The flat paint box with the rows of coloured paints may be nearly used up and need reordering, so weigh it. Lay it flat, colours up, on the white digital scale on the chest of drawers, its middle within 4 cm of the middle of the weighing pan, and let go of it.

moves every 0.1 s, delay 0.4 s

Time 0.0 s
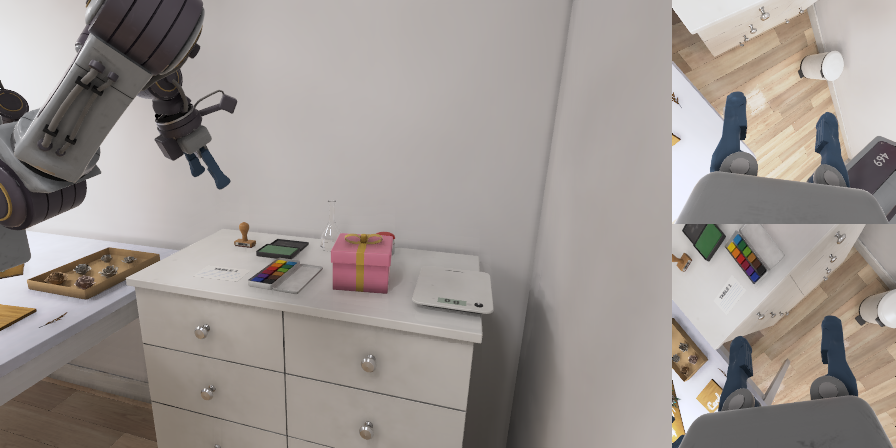C516 R444533432526588541570512429072e453480360 L363545457551586493546466418072e276489459

hold
B500499497
B499497490
B498495481
B498492471
B497489462
B496487454
B495485446
B494483439
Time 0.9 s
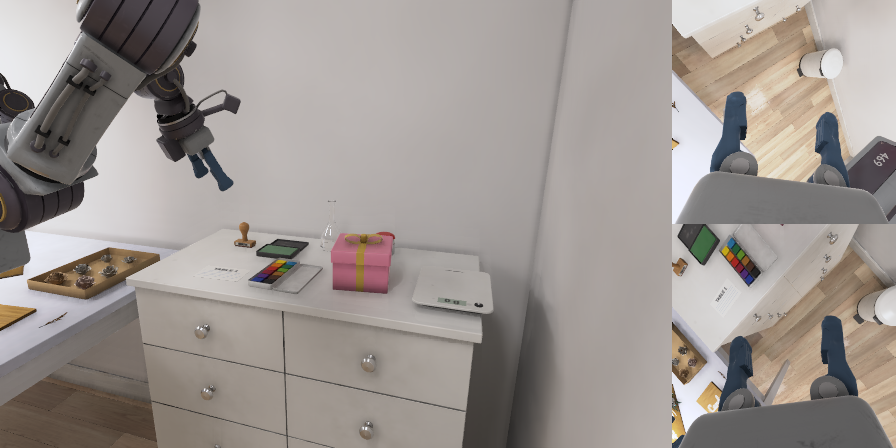C516 R447533427528588539567512427072e453480356 L367545456551586491543466416072e279489461

B494482433
B494481428
B493479425
B492478422
B492478420
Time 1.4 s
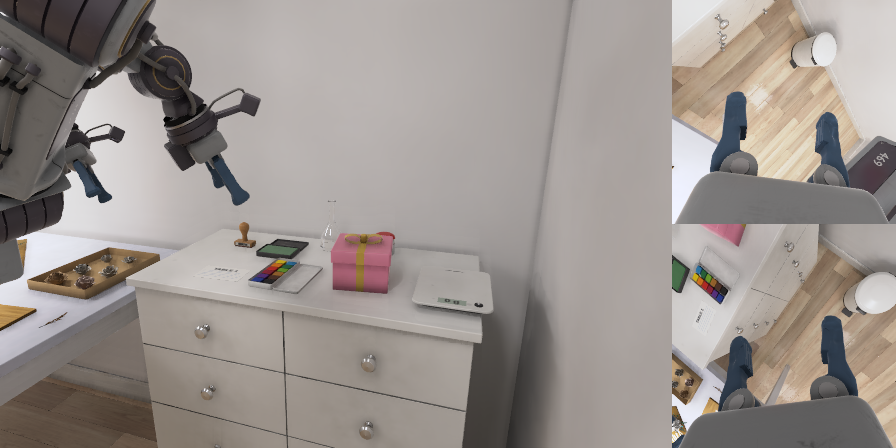C516 R461533402535587533551512415072e453480332 L388545446548586481525466409072e301489468

B492479420
B493479421
B493479423
B493480426
B493481431
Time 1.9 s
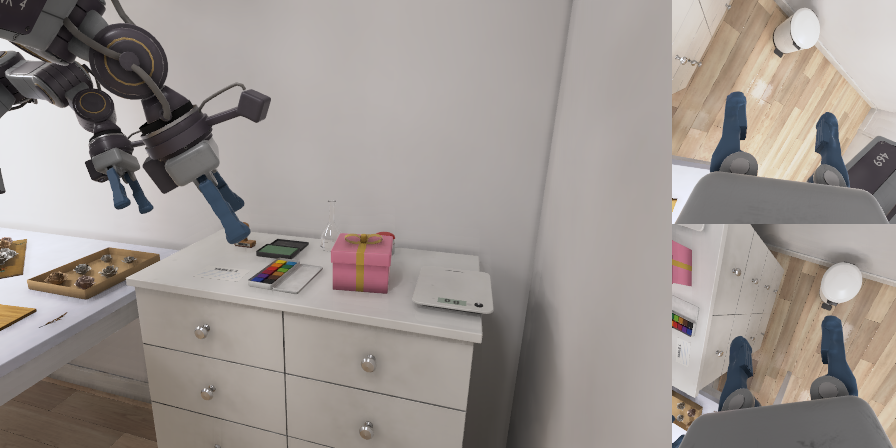C516 R471533361543587521524512404072e443480297 L414545423540586468497466406072e337489470

B494482437
B495484443
B496487450
B497489458
B497491467
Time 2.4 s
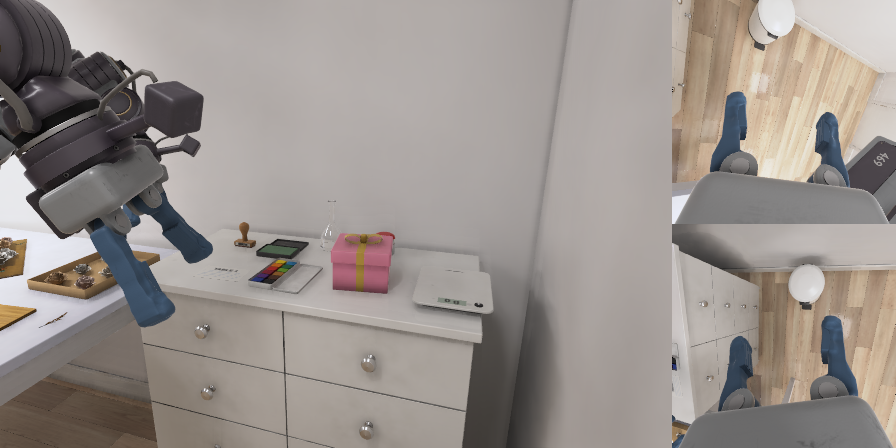C516 R469533320548587509496512401072e424480266 L432545396529586458471466410072e372489462

B498493476
B499496485
hold
hold
hold
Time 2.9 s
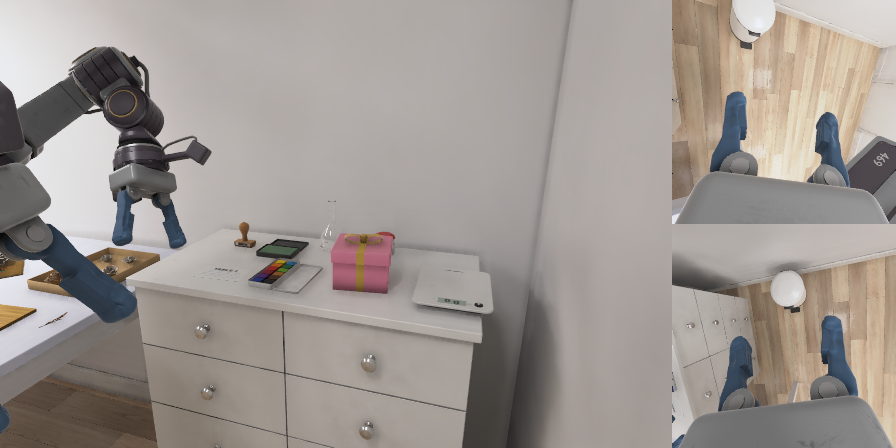C516 R462533297548587500480512403072e408480250 L439545379522586454457466416072e391489453

hold
L501501502500499500500
L505504514502494499500
L510509529503488499500
L515513542505483498500
L517516551506479498500
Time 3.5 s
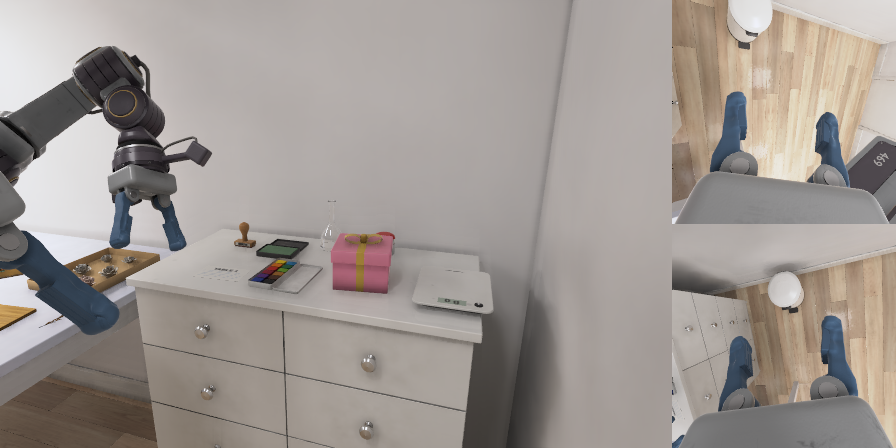C516 R462533295548588500478512403072e405480248 L439545377522586453455466417072e394489451

L517518556507477498500
L516519558507476497500
L515519559507476497500
L515519560508476497500
L514519560508476498500
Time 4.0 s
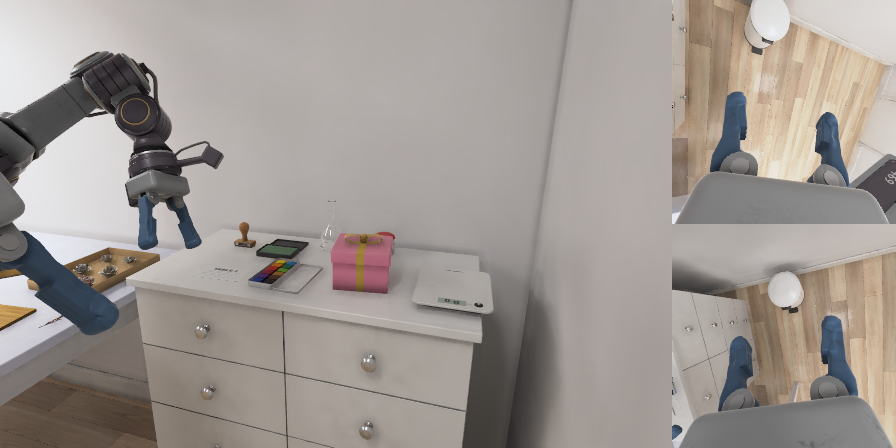C516 R462533295548588500478512403072e405480248 L443549388530587461469470410072e390491455

L513520560508476498500
L511520560507475497500
L510520561507475497500e492515509
L510520561508475497500e495515508
L509520561508476498500
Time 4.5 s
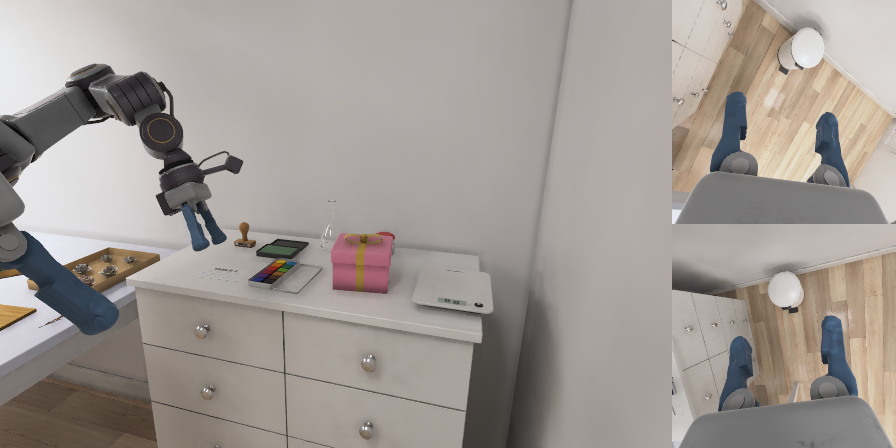C516 R462533295548588500478512403072e405480248 L449556412542589481499479402072e384496460

L509521560508476498500
L508520560508476497500
L507521560508475497500
L506521560508475497500
L506522560508475497500
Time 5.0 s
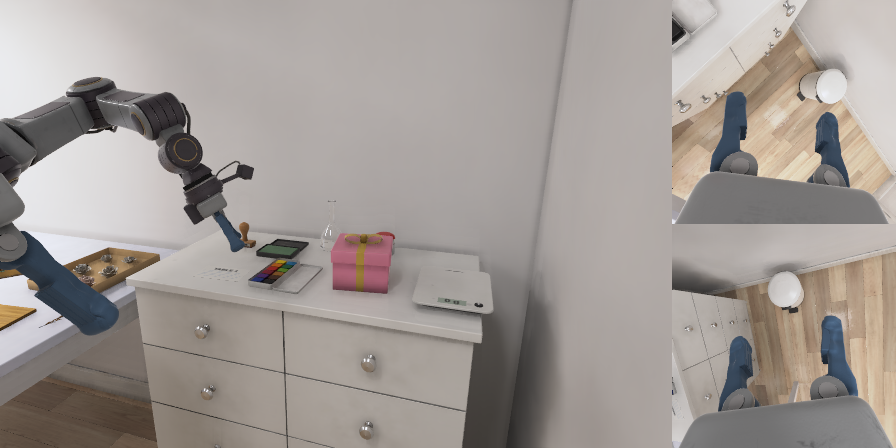C516 R462533295548588500478512403072e405480248 L454564436547588504531488406072e382502463

L505522560508476497500
L505522560507476497500
L505523559507476497500
L505524559508476497500
L505525558508476497500
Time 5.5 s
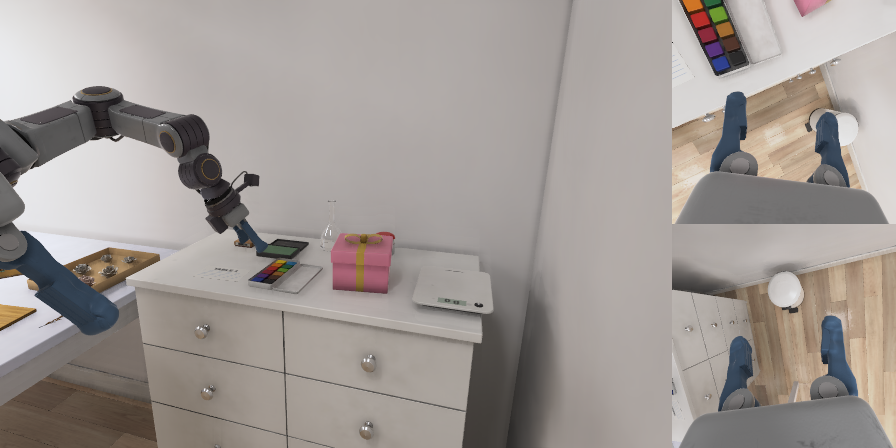C516 R462533295548588500478512403072e405480248 L456573460544585528560495420072e383506464

L504526556508476497500
L505527554507477497500e527524490
L505527546506482498500e525529491
L505526537505487498500e519531493
L504519524
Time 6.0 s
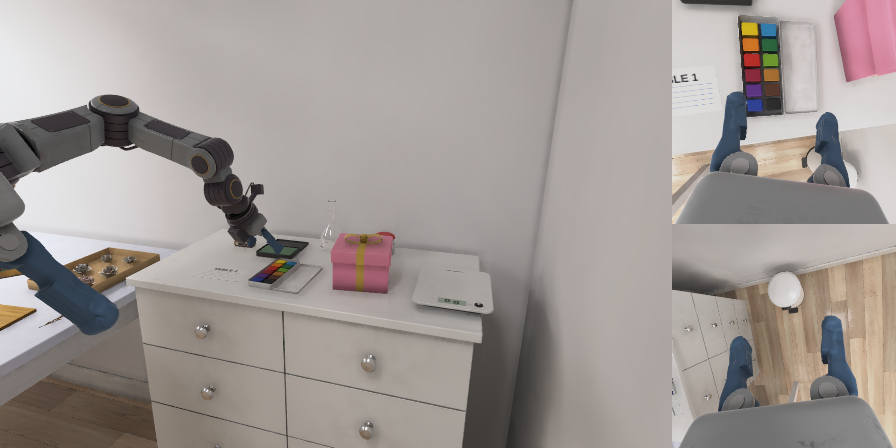C516 R462533295548588499478512403072e405480248 L458582483534580549583499444072e390510463

hold
hold
hold
hold
hold
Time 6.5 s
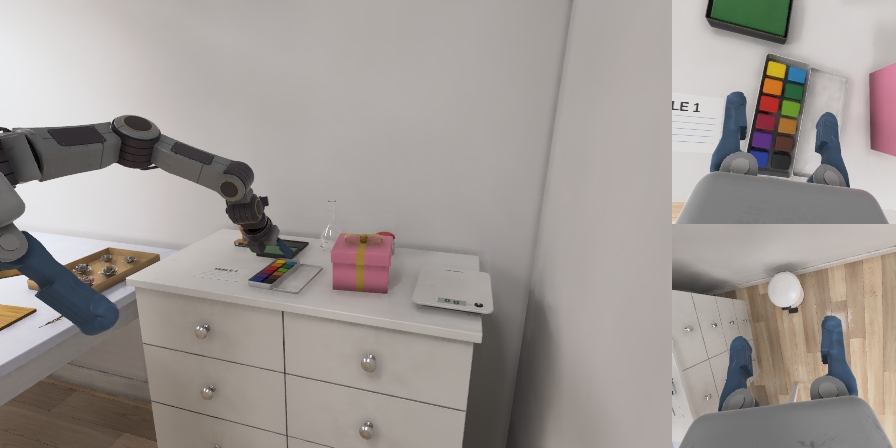C516 R462533295548588499478512403072e405480248 L460593501523576561594500465072e399520459

L501510499
L502519498e504514498
L502524498e504518498
L502523498500501500500e502519498
L501520499e502515498
L500515500e500513499
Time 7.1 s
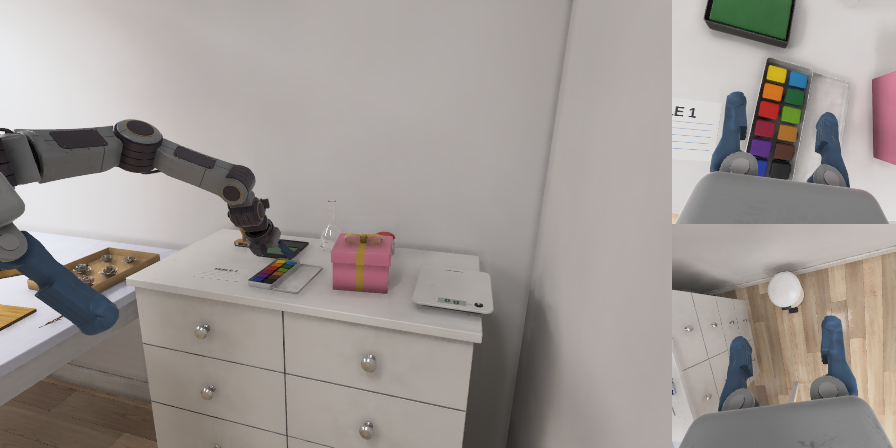C516 R462533295548588500478512403072e405480248 L461594502523575562594500466072e400522459

L500509500
hold
L500502500
hold
hold
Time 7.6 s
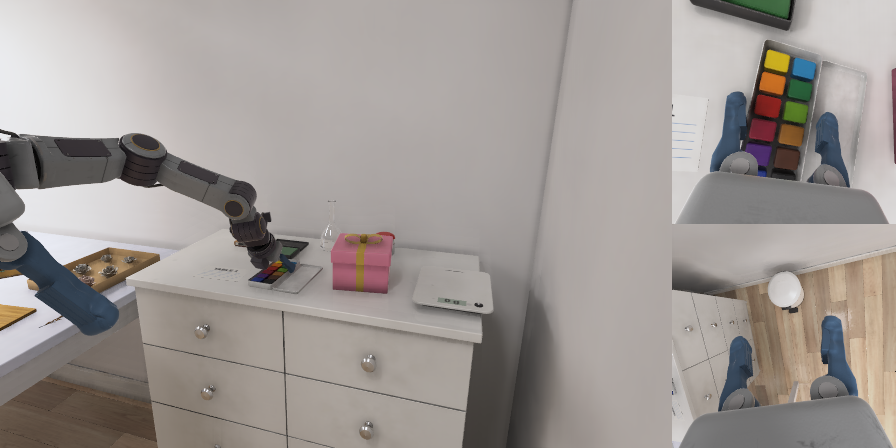C516 R462533295548588499478512403072e405480248 L461603501523575562594500465072e401528458

L500500500
L500500500500500500460
L500500500500500500460
L500500500500500500460
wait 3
L500500500500500500490
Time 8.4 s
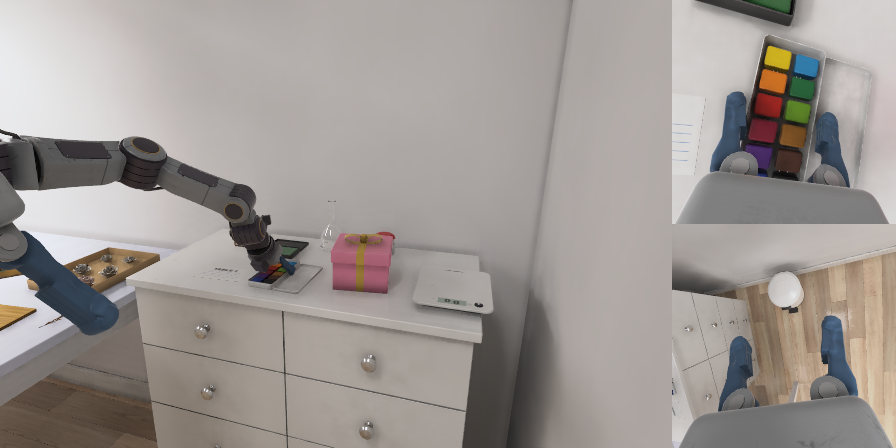C516 R462533295548588500478512403072e405480248 L461604502523575562594500465072e401529458

L500500500500500500490
L500498500500500500490
L500489500
L500476500
L500459500
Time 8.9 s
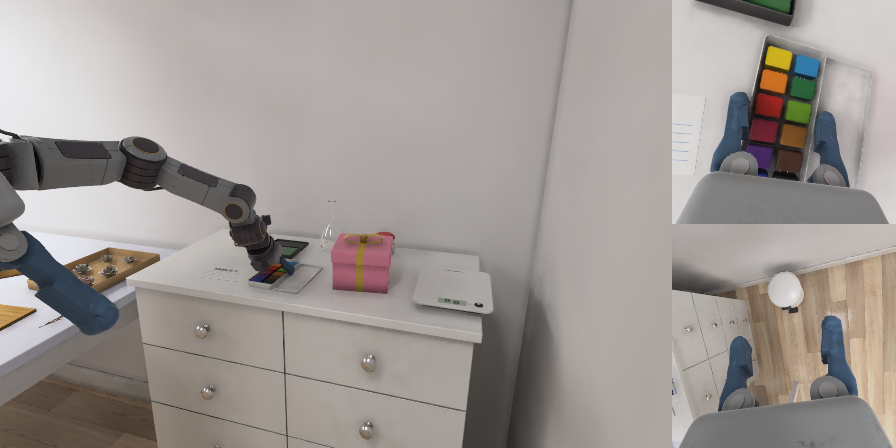C516 R462533295548588500478512403072e405480248 L461604502523575562594500465067e401529458

L500446499
L499437497
L499433496
L498434494
L497439493
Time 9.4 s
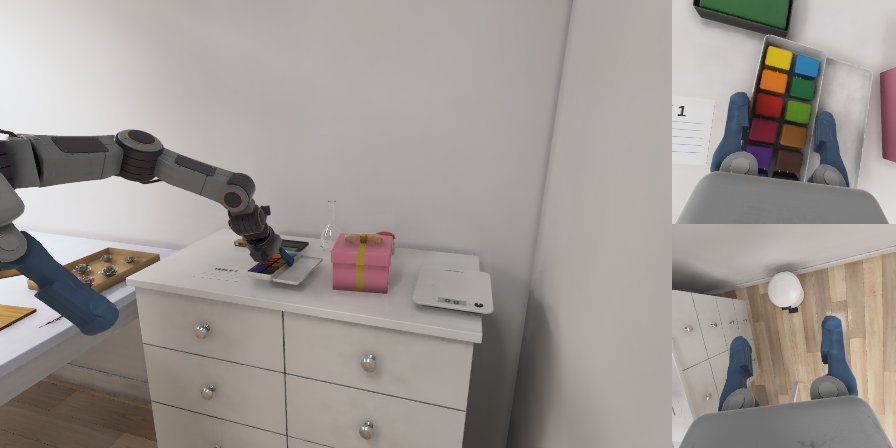C516 R462533295548588500478512403072e405480248 L461596501523575562594500465067e399526459

L498457495
L499476497
hold
hold
hold
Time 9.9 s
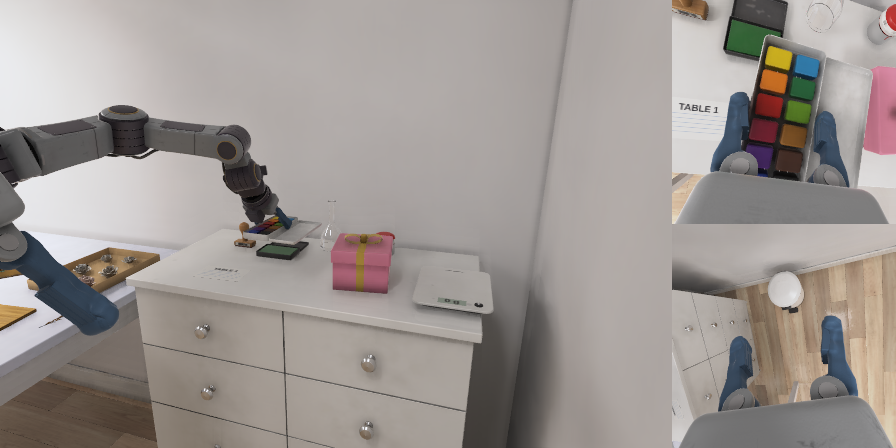C516 R462533295548588500478512403072e405481248 L460571499524575562594500465067e394514461

L500499500
B501501499
B506503492
B517508478
B530514462
B541519449
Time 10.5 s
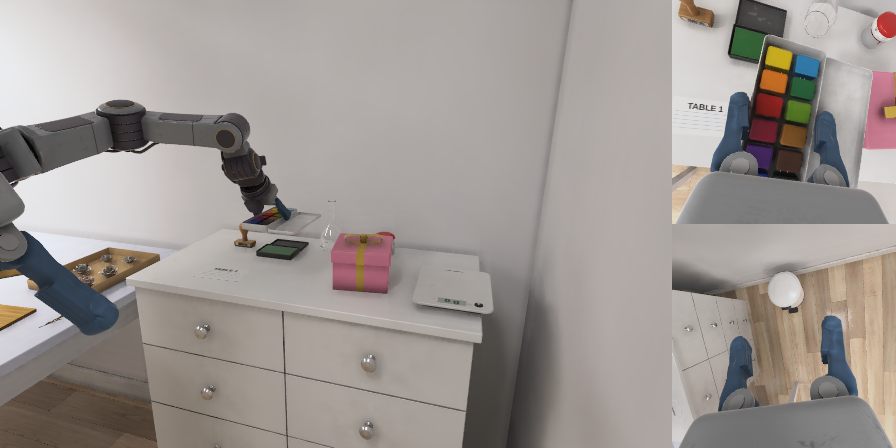C516 R462533295548588499478512403072e405480248 L460567499523575562594500465067e394511461

B549522439
B553524433
B555525431
B554524432
B549521438
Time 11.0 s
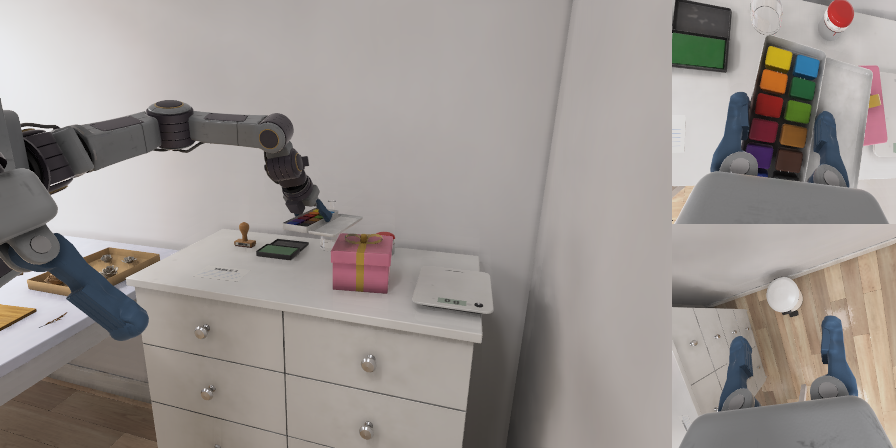C516 R466533294548588493466512407072e405481253 L491567496531575559588500453067e416511466

B541518447
B531515460
B520510474
hold
hold
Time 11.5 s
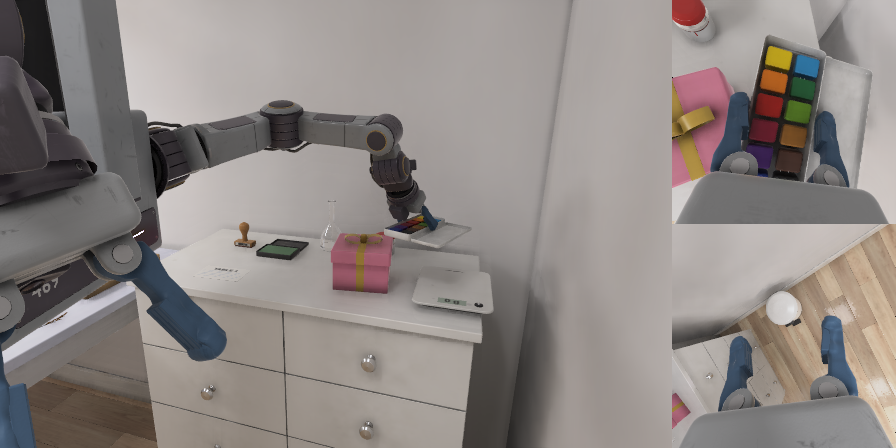C516 R476533289545587482444512418072e406481266 L551567479544575549574500433067e471511468

hold
hold
hold
hold
hold
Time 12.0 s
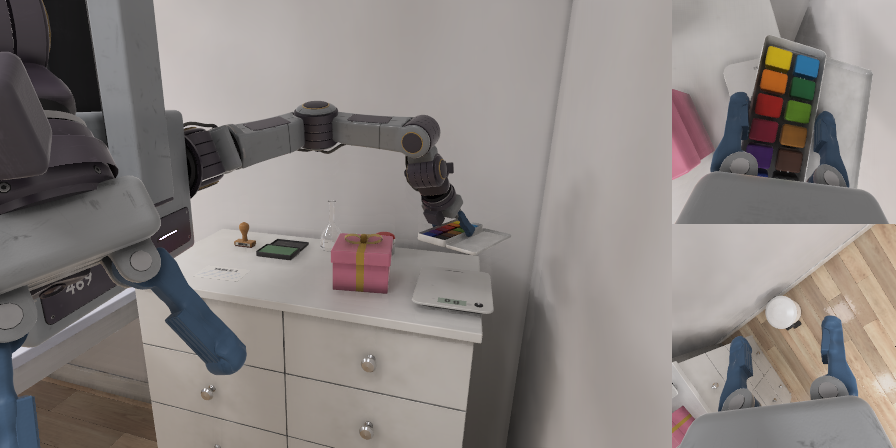C516 R478533288543588479438512422072e407480270 L564567472547575546570500428067e489511466

L500508510500495500500
L499518520500490500500
L498529526500484500500
L498536527500481500500
L497540523500478499500
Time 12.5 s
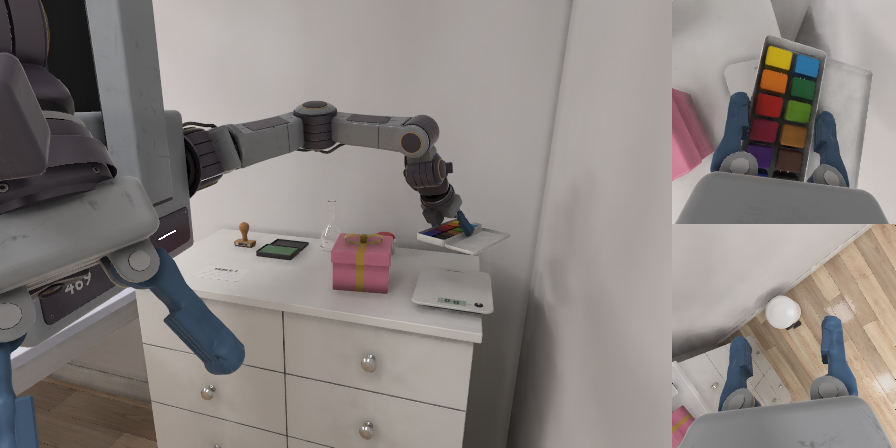C516 R478533288543588479439512422072e407480269 L564567472547575546570500428067e488511466

L497542520500478499500
L498542515500478499500
L498540511500480500500
L499536506500484500500
L499530503500489500500e509536462
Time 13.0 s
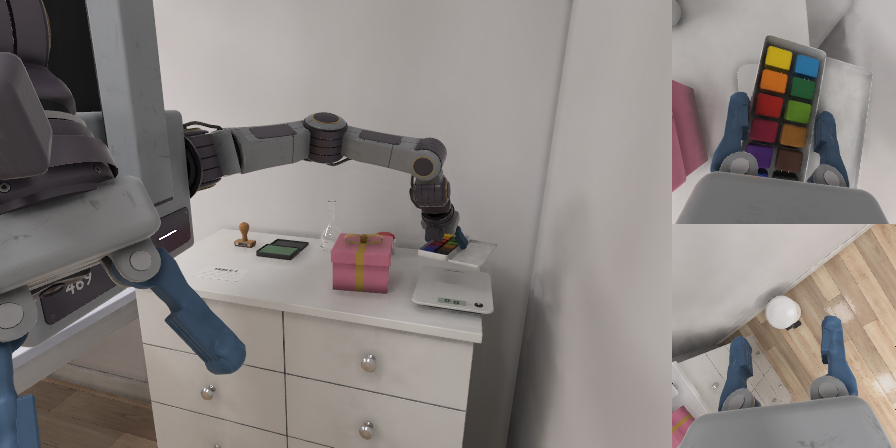C516 R478533288543588479438512422072e407480270 L563580482535575556585500447067e492517462

L499524501500493499500
L498520502
L498516502
L499511501
L500507500
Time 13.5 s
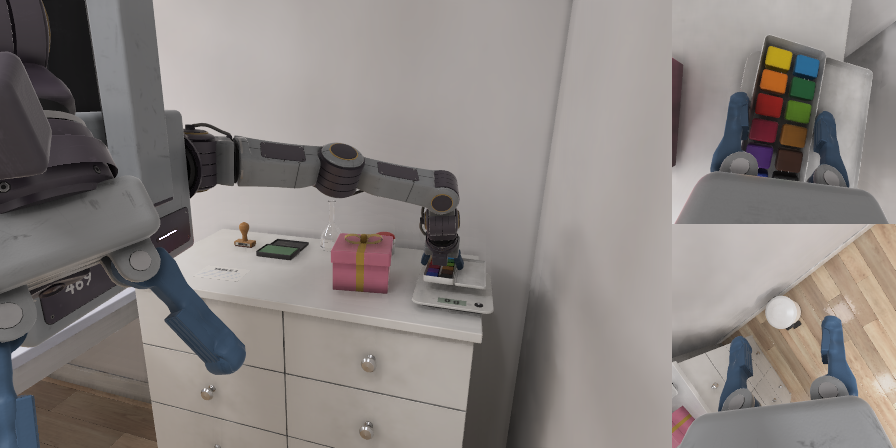C516 R478533288543588479438511422072e407480270 L563594485522575562595500467067e499531446

hold
hold
hold
hold
L501501500500500500514
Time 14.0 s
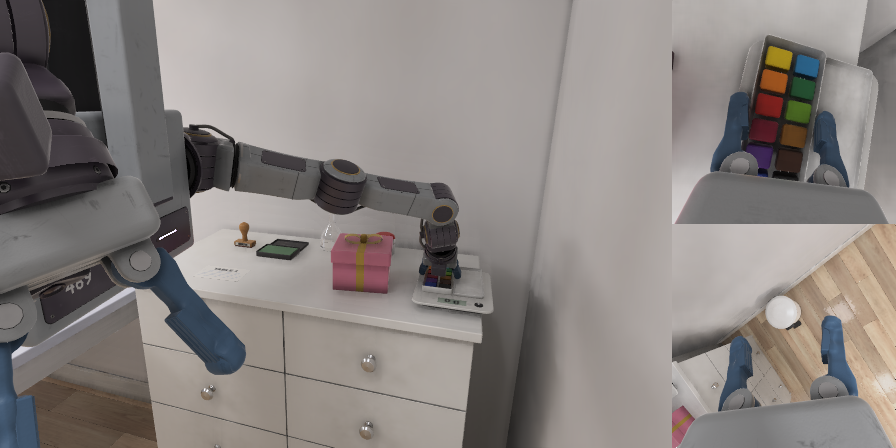C516 R478533288543588479439512422072e407480269 L562600486520575563595500470067e500537440

hold
hold
hold
L501493500e500493510
L500482499e499482524
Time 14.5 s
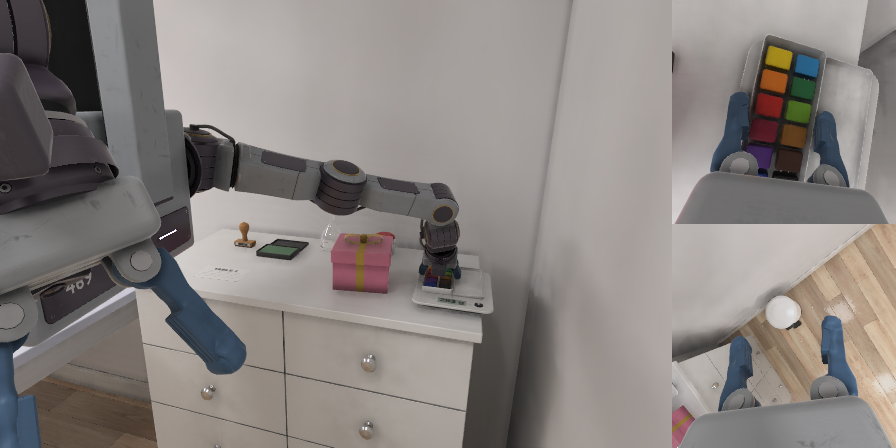C516 R478533288543588479439512422072e407480269 L562600486520575563595500470069e500538440

L498471499500503500500e494470540
L495463498500509500500
L490460497500514501500
L486459495500518501500
L484459493500521500500
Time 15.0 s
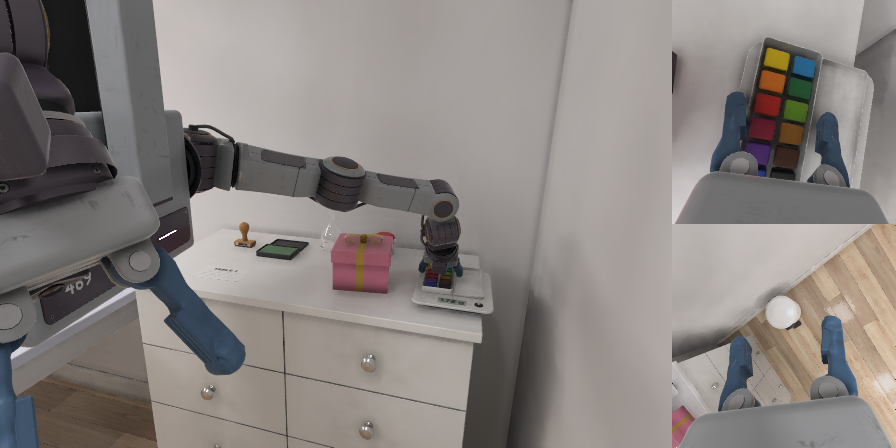C516 R478533288543588479439512422072e407480269 L563597485520575563595500470072e500536442

L483461492499521500500
L484467492499518500500
L489478495500512501500
L494489497
hold
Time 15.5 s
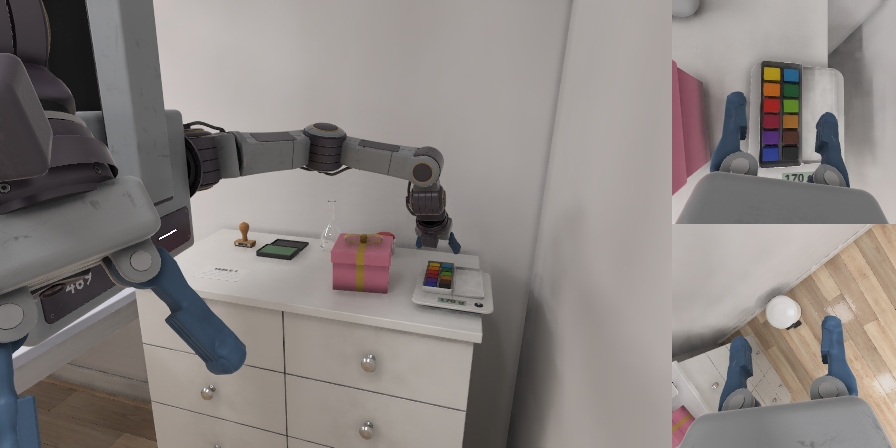C516 R478533288543588479439512422072e407480269 L559581484533575558587500450072e492522463

hold
hold
hold
hold
hold
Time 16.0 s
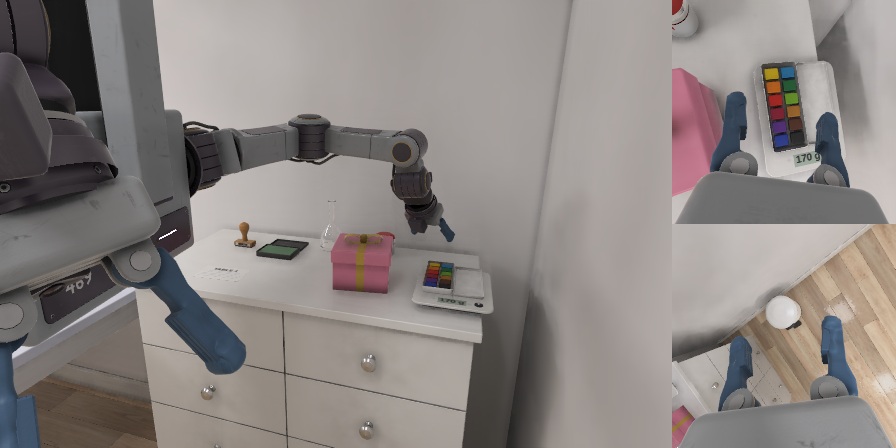C516 R478533288543588479439512422072e407480269 L555574482540575553579500439072e484518472

hold
hold
hold
hold
hold
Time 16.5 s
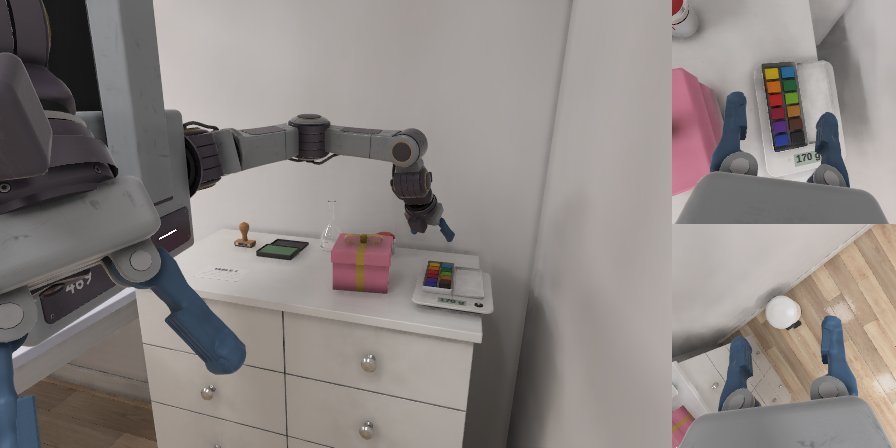C516 R478533288543588479439512422072e407480269 L555574482540575553579501439072e484518472

hold
hold
hold
hold
hold
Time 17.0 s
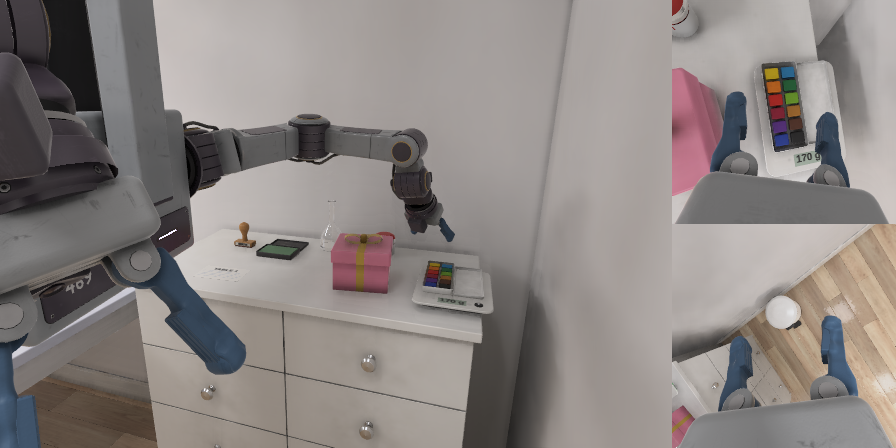C516 R478533288543588479439512422072e407480269 L555574482540575553579501439072e484518472

done
